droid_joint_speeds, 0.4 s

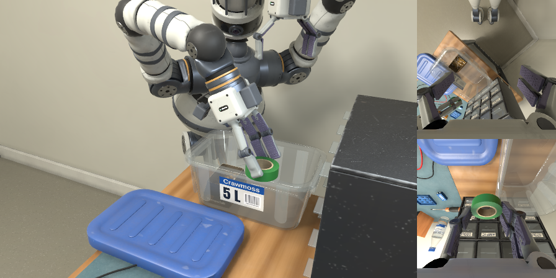R joints 168 22 31 74 -22 -54 -29, 576 -154 186, 36 34 -87, -70 71 -1, 59. L joints 169 7 82 68 -39 -109 66, 343 11 313, 0 0 -100, 0 100 0, 120. Torso joints 355. Camera 1098 -434 511, -85 29 -44, 32 95 0

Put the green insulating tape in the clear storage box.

[0.05, 0.58, 0.90, 0.95, -1.15, -0.18, 1.26, 0.58, 0.01, 0.00, 0.00, 0.00, 0.00, -0.01, 0.00, 0.00, -0.002]
